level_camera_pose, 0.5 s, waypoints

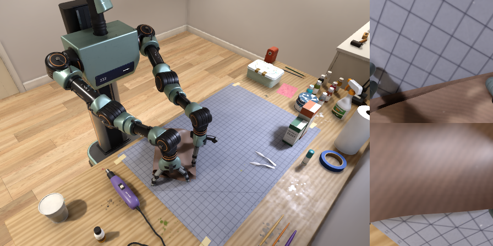R -28 900 571, 3 99 -10, 98 -1 21, 126, tips 0 -75 146, 12 74 147, -12 74 146. L 99 898 727, 3 100 3, -34 4 -94, 124, tips 0 71 146, 12 -70 147, -12 -70 147. Camera 916, 3 70 72, 100 -4 0
R493725393503599490598499521126t500500500i500500500m500500500 L525724432503600503466504406124t500500500i500500500m500500500

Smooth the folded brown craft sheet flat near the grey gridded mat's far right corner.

R493726393501599490598501522126t500501500i500497501 L520725433512598517488518402122t500498501m500499500
